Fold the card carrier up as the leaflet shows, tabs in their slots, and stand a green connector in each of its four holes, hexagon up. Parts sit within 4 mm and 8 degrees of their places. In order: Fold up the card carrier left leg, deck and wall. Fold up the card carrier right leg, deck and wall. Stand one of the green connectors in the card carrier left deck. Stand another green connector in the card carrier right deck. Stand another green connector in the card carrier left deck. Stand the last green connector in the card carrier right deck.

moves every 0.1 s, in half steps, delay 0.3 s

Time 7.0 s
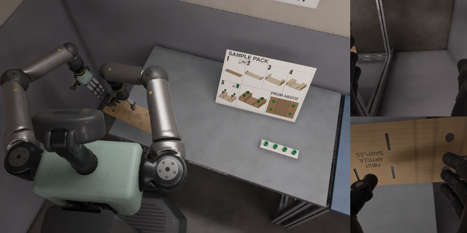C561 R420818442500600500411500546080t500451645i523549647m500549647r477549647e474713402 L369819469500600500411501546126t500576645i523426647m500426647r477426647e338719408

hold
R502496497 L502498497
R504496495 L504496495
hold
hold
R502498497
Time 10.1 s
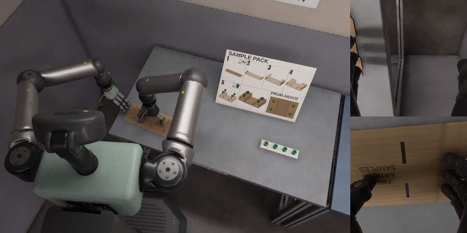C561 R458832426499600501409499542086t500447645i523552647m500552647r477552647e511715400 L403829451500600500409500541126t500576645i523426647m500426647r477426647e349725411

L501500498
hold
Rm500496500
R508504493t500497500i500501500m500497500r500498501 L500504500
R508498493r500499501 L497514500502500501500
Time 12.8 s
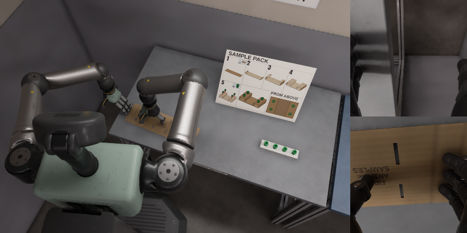C561 R457832427499600501409499541092t500445645i523550647m500554647r477548647e510715400 L405833450500600501409500541126t500576645i523429648m500426647r477429648e352729412

Rm500495500r500511500 L501504498i500494498
Rt500510500i500505500m500495500r500511500 L500504500r500494498
Rm500495500 Li500493498r500494498
Ri500506500r500512500 L507504498r500494498
Rt500509501m500496500 L511504496i500493497r500494498
Rm500496500r500513500 L512504494r500493497
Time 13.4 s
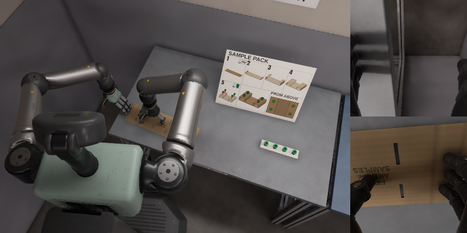C561 R457832426499600501409499541089t500447644i523550646m500553647r477549646e510715400 L405834450500600500409500541126t500576645i523428648m500426647r477428647e351729412

L511504496
Rr500513500 L511502496i500490496r500491496
Rr500514499 L511498496i500489495r500490496
L511490496r500489495
Rm500499500 L511482496i500488494m500498499r500488495
L514474495i500487494
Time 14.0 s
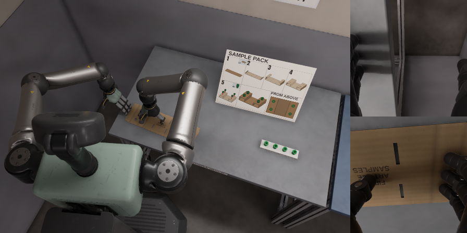C561 R457832427499600501409499541085t500447645i523552647m500550646r477549647e510715400 L405833450500600501409500541126t500576645i523430648m500427647r477430648e352729412

Rr500495500 L515472494i500486494r500487494
Rm500501501r500490501 L518470493i500486494r500486494
Rt500510501m500502501r500490501 L520470493i500485494
L524472491i500485493r500485493e514480505
Rm500503501r500494500 L526474489i500485493m500500501e515476507
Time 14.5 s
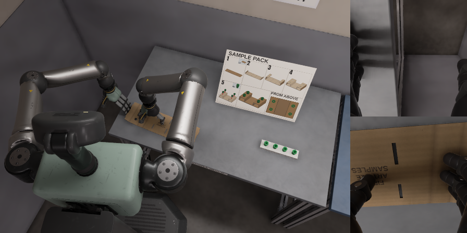C561 R456832427500600500409499541084t500447645i523551646m500549646r477560646e509715400 L406828449499600501409499541126t500576645i523429648m500426646r477429648e351725412

Rr500493500 L528478489i500484493r500485493e515482504
R501522496m500505501 L530482487i500485493m500501500e516484505
Rr500495501 L533482487m500501500e522480504
R498520496502500504500t500506501i500508500m500509501r500499501 L522490491
R497518498506500512500t500504501i500509500m500511501r500501501 L500504500500500503500
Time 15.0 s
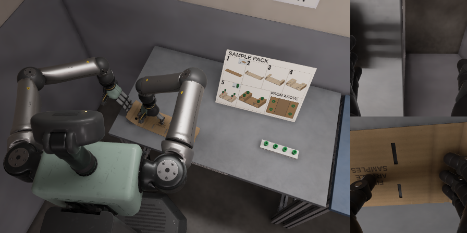C561 R456832427500600500409500541083t500448645i523551646m500548646r477552646e509715400 L409821448500600501409500541126t500576645i523427647m500425647r477426646e352719412

R494514498507500520500t500505501i500502500m500508500 L481516508t500496500i500507502m500503500r500508502
R494510498509500527500t500502502i500499500r500506500e573534477 L476524512t500496502i500511505m500502501r500511505
R494510498509500527500t500504502i500497500m500499500e577540475 L478528509t500488504i500516507m500506502r500514506
R494510498509500524500t500501502i500502500m500502500r500507500 L481532508t500479505i500517506m500511503r500516505
R490512500507500520500t500504502i500499500m500499500r500503500 L485536506t500502498i500503500m500500499r500503500
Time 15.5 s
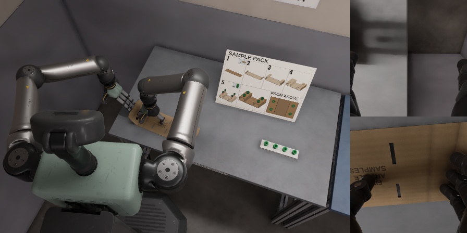C561 R455831427493600503409492541096t500444645i523558647m500558647r477551647e516716398 L409820448501600500409501541126t500574645i523419643m500428647r477421644e352719412

R487516500t500501502i500504500m500503500r500505500 L490538503t500505498i500499499m500497499r500499499
R487518500t500498502i500506500m500506500r500507500 L497532500t500499500i500501500m500500499r500501500
R491518498504500511500t500497502i500508500m500508500r500508500 L504524498t500504498i500499499m500498499r500499499
L511512496t500495501i500503501m500503501r500503501
Rt500503502 L515504494t500506497i500498499m500497499r500497499e516500505
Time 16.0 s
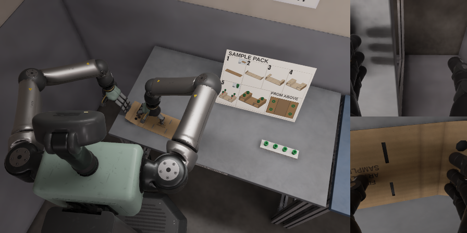C561 R453830428484599507410483540109t500433644i523560647m500560647r477560647e521718397 L405830450500600500409500541120t500568647i523431647m500431648r477431647e352724412

L513498493i500498499
hold
Rt500505502 Li500497499m500499499
Lr500497499
Rt500506502 L504500498
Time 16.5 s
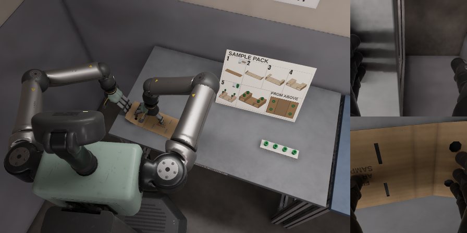C561 R452829429484598508410483540119t500429645i523565647m500566647r477566647e520718397 L407832449500600500409499541121t500570646i523432647m500430647r477432648e354725412

R503522492503500510500t500507502 L505496496i500497499r500497499
R502522494501500506500 L507490498i500497499
R501524496499500504500t500508503 L510484497i500496498
R501524496500500503500 L512484497r500497498
R501524496499500502500t500508503 L514486495
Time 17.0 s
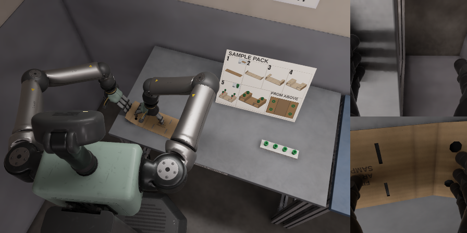C561 R452830429485599508410484540119t500429644i523565647m500566647r477566647e519717397 L407831449500600500409500541123t500571645i523431647m500430647r477431647e354724412

R501524496499500502500 L512492494
R498526496498500499500t500509502m500499500 L515496494i500496499
R498526496496500495500r500499500 L516500492
R500528497495500494500m500498500 L518502493i500494498r500494498
R497528498493500490500t500510502 L516504492i500494498
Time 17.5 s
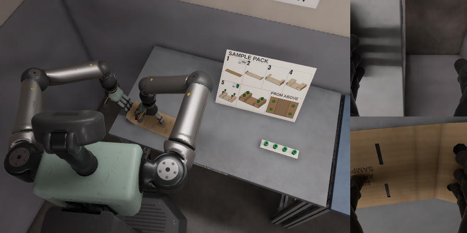C561 R452831429491600505409490541120t500430645i523565647m500567647r477567647e514718399 L409828448499600501409499541124t500572645i523432647m500430647r477432647e355723413

R500526497493500487500m500496501 L515502494i500494498r500494498
R498522496496500489500t500512503m500496501r500495501 L512500494i500494498
R501520496 L512498494i500494498r500494499
R502522494498500496500i500499501m500496501r500495501 L515494494
R505518494502500504500 L516494495
